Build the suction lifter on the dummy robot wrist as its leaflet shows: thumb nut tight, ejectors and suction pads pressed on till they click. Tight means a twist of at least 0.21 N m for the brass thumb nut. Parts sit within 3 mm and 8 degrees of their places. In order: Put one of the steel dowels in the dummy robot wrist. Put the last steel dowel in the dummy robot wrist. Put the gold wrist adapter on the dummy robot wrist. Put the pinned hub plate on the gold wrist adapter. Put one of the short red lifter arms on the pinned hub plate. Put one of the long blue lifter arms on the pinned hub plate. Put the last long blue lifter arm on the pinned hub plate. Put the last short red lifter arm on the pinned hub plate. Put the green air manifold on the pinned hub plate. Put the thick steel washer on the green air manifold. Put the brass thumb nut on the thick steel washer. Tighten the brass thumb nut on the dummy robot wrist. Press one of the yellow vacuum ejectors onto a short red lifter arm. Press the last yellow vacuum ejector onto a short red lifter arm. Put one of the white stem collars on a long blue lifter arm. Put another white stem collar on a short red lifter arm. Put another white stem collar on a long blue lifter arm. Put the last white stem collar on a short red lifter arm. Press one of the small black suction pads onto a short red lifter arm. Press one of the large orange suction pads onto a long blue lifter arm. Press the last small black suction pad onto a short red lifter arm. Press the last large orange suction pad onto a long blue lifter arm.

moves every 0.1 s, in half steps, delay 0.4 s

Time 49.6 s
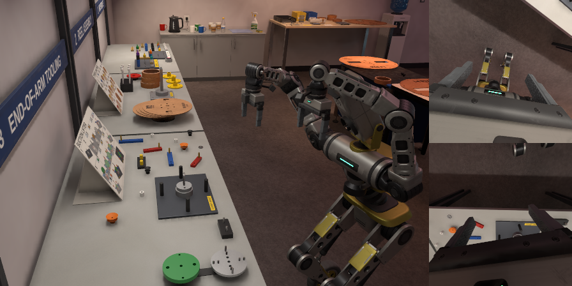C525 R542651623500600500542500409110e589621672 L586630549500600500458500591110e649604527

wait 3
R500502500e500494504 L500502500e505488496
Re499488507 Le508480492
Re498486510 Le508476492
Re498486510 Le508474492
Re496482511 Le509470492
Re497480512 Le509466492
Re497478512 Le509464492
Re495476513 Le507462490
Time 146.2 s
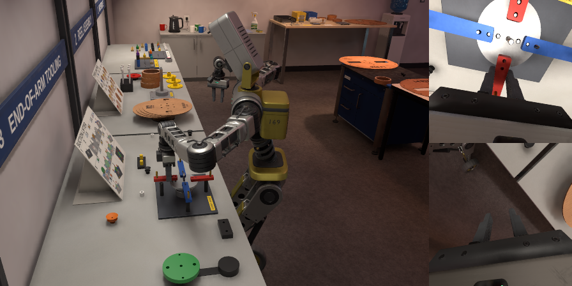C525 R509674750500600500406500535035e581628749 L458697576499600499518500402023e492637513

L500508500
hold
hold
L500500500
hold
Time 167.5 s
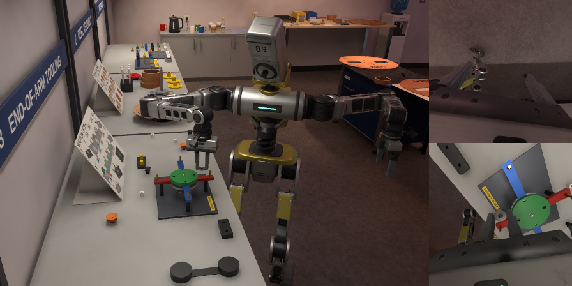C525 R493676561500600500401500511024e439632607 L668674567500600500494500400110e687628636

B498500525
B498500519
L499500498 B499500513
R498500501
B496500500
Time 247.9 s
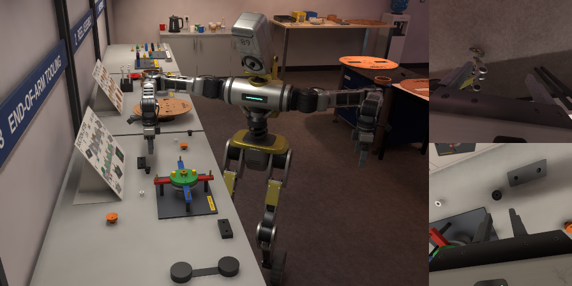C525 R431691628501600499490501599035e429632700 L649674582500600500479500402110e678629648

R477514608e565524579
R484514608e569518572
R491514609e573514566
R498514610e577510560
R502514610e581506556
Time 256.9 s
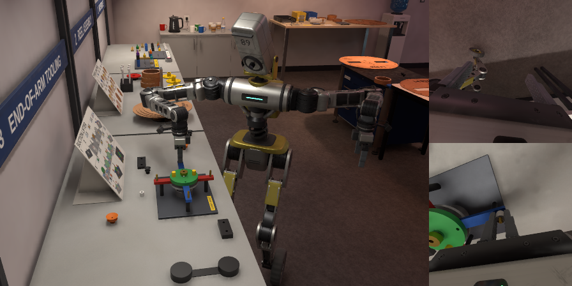C525 R466696614500600500489500599016e427644674 L649674582500600500479500402110e678629648

R500482500
R497460503500502500500
R478442519500508500500
R456436539500516500500
R437446556500524500500
R426462565500530500500
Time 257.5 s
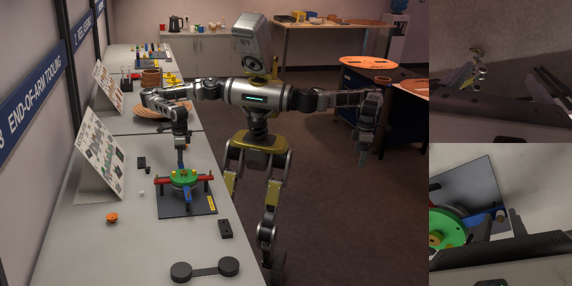C525 R466693614500600500490500599036e427643674 L649674582500600500479500402110e678629648

R419472570500532500500
R418476573500532500500
R418478571500532500500
R418478571500532500500
R418478573502532499500e540476572
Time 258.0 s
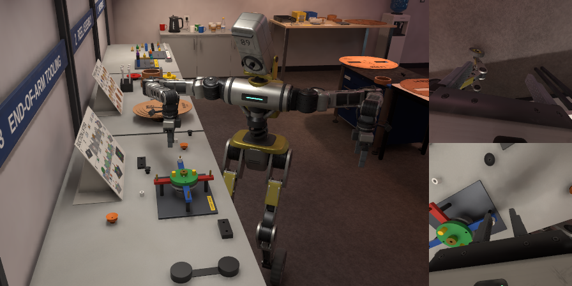C525 R454680625500600499507501600036e427635692 L649674582500600500479500402110e678629648

R418478573502532499500
R418478571501532502500
R416476572501530502500
R414476568501530502500
R413478565500530500500e514498516
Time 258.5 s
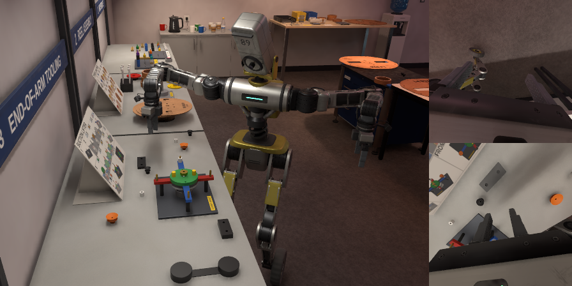C525 R429673647501600499540500592036e440623721 L649674582500600500479500402110e678629648

R411478561500528500500e501502502
R409476557503524501500e492502491
R403476547503522501500
R398476536501518502500
R394482522501510502500
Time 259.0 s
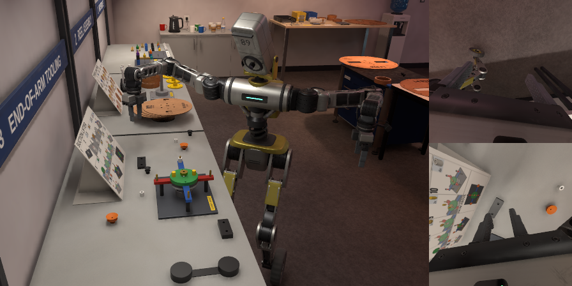C525 R408668665500600499562501578036e445620727 L649674582500600500479500402110e678629648

R395498509501506502500
R412540499
R433578497
R453598497
R470606496
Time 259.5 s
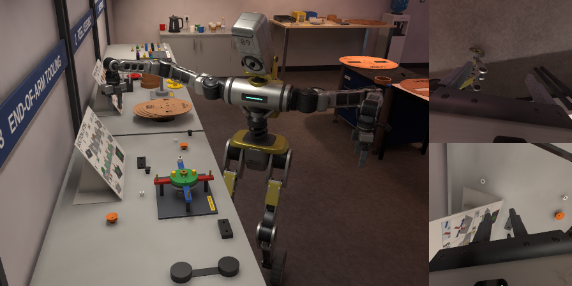C525 R382661677500600499575500566036e439622719 L649674582500600500479500402110e678629648

R481610497
R488608499
R493596499
R497578499
R499554498
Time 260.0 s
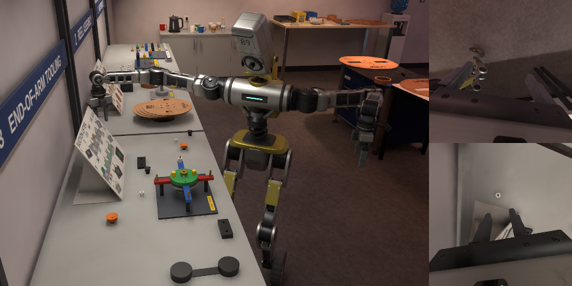C525 R365681678501600499576500565036e431628706 L649674582500600500479500402110e678629648

R500532500
R500514500
R500504500
hold
hold
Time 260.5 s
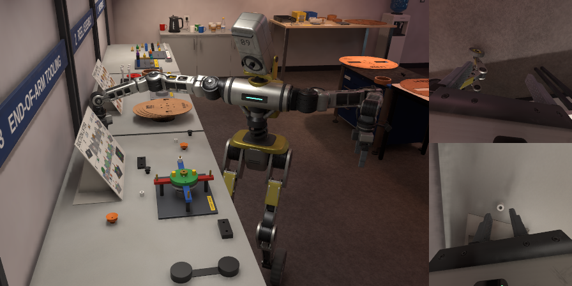C525 R363704677500600499576500565036e430633701 L649674582500600500479500402110e678629648

hold
R500516500
R500532500502500499500
R500540500
R499540498
R500530500
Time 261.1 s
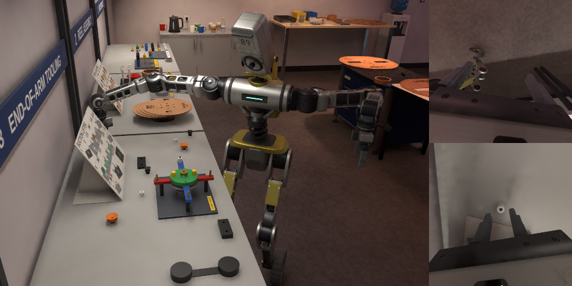C525 R363706677500600499576501565036e429633701 L649674582500600500479500402110e678629648

R500520500
hold
hold
R500500500
hold
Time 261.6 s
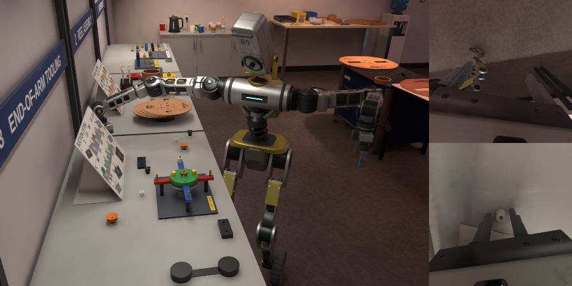C525 R363716677500600500576500565036e429637697 L649674582500600500479500402110e678629648

R500500500500498500464
hold
hold
hold
hold
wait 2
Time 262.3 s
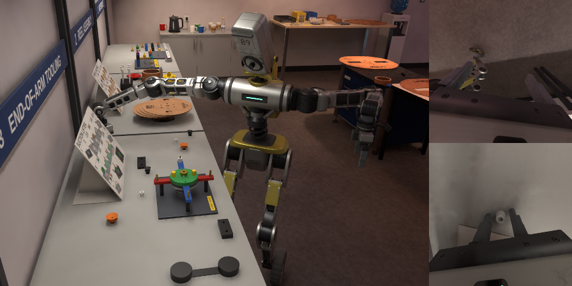C525 R363717677500600500576500566036e429638697 L649674582500600500479500402110e678629648

hold
R500498500
R500480500
R500458500
R500430500
R500406500
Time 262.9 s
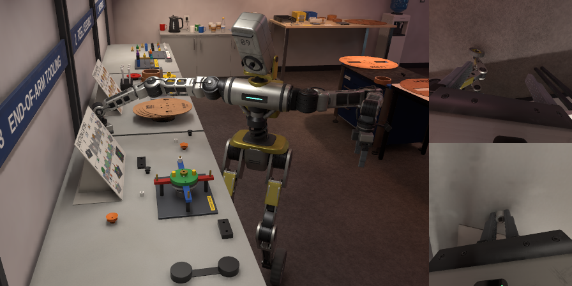C525 R363717677500600500576500565016e429638697 L649674582500600500479500402110e678629648

R501392502
R501390502
R500390500
R501390497
R505392496
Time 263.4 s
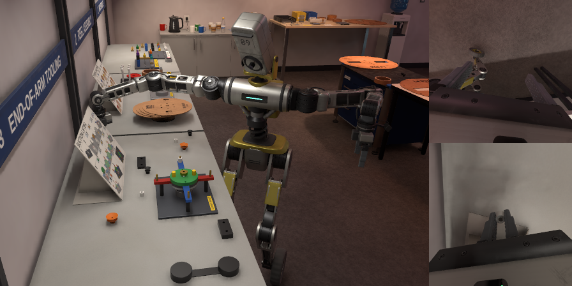C525 R363699677500600500576500566016e430632702 L649674582500600500479500402110e678629648

R513402485
R535438456
R557478427500500500500
R570504415
R573516411
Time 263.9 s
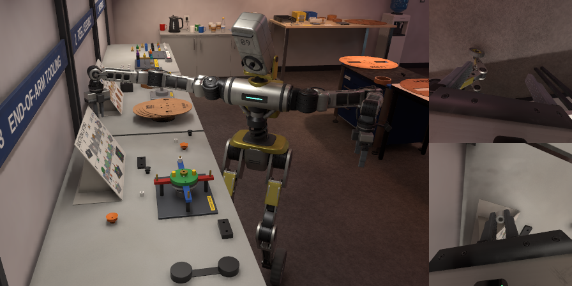C525 R365666676500600500576500565016e430630702 L649674582500600500479500402110e678629648

R573520411
R573522411
R573522411499498498500
R573522411499496498500
R571520412499494498500
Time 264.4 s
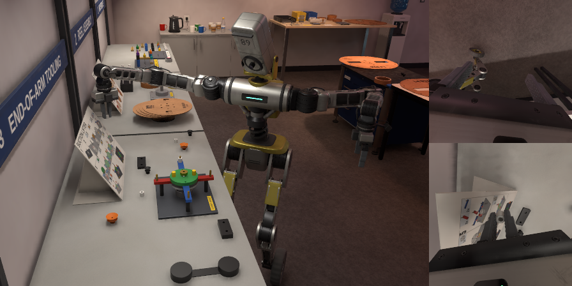C525 R380665657499600500576501565016e431628705 L649674582500600500479500402110e678629648

R570520415499494498500e486522454
R570518415499492498500e487520447
R570518415500488500500e490522437
R572520414500486500500e493522433
R572520414499486498500
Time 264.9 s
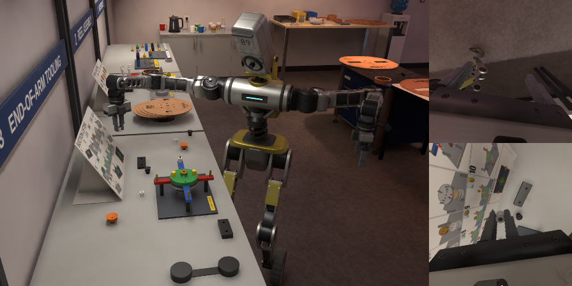C525 R399670633500600500574500568016e429632698 L649674582500600500479500402110e678629648

R570518415499484498500
R570518415500482500500
R570518415500480500500
R570520415500478500500
R568520416498478501500
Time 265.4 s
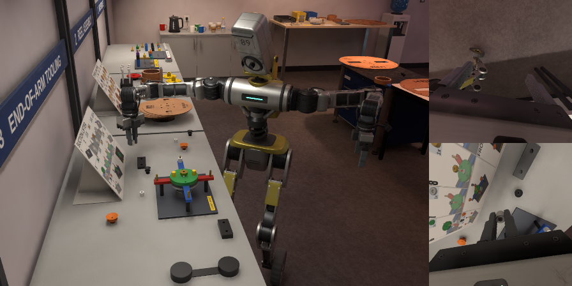C525 R420676607500600500564500577016e426639676 L649674582500600500479500402110e678629648

R567520418498480501500
R558520429499482498500
R547520442500486500500
R531518462498490501500
R517516479
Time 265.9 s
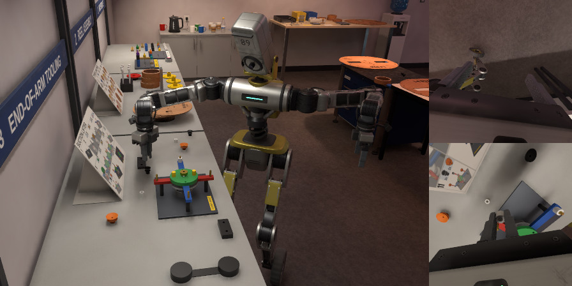C525 R437681586500600500549500587016e430644657 L649674582500600500479500402110e678629648

R508514492
R501510497
hold
R500502500
hold
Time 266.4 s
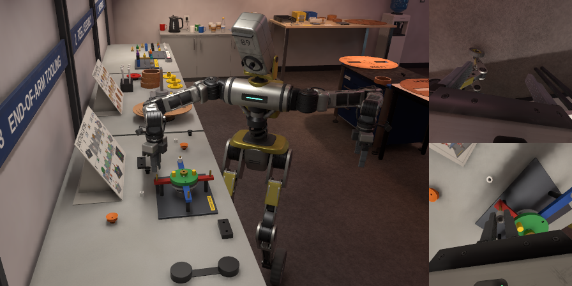C525 R446686574500600500541500591016e436646644 L649674582500600500479500402110e678629648

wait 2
R500502500
R499504503
R499508503
R500510500
R500510500
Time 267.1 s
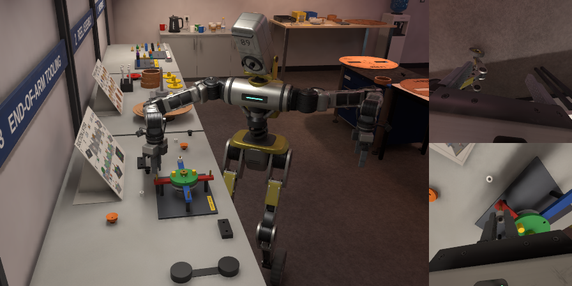C525 R446687574500600500541500591016e436647644 L649674582500600500479500402110e678629648

R500510500
R500510500
R500510500
R500510500
R500510500
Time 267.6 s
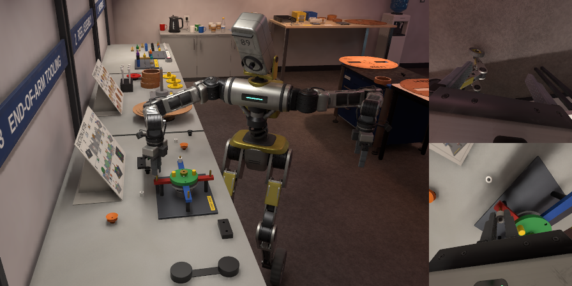C525 R446689574500600500541500591016e436648644 L649674582500600500479500402110e678629648

R500510500
R500510500
R500510500
R500510500
R500510500
